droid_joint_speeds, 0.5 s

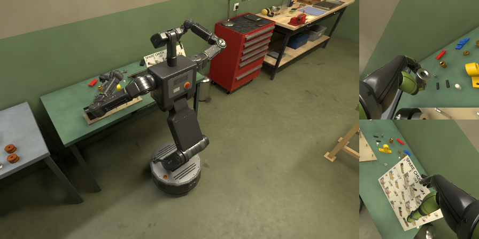R joints 94 81 -61 115 100 -81 8, 405 -318 1193, 0 1 -100, 87 50 1, 96, tips 15 -12 123, 21 106 124, 4 106 125, -13 107 122, -28 104 102. L joints 39 60 -44 130 11 -86 67, 500 304 1040, 39 20 -90, -87 -24 -43, 29, tips 16 -25 124, 23 -72 125, 7 -66 125, -10 -42 56, -22 -42 51. Torso joints 473. Base. Camera -913 683 1980, 55 -44 -71, -62 -78 0

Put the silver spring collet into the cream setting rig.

[0.00, 0.00, 0.00, 0.00, 0.00, 0.00, 0.00, 0.00, 0.000, 0.000, 0.000, 0.000, 0.000, 0.000, 0.000, 0.000, 0.000, 0.000, 0.000, 0.000, 0.000, 0.000, 0.000, -0.47, 0.31, -0.33, 0.31, -0.84, -0.05, 0.04, 0.85, 0.000, 0.000, 0.000, 0.000, 0.000, 0.000, 0.000, 0.000, 0.000, 0.000, 0.000, 0.000, 0.000, 0.000, 0.000, 0.000, 0.000, 0.000, 0.000]
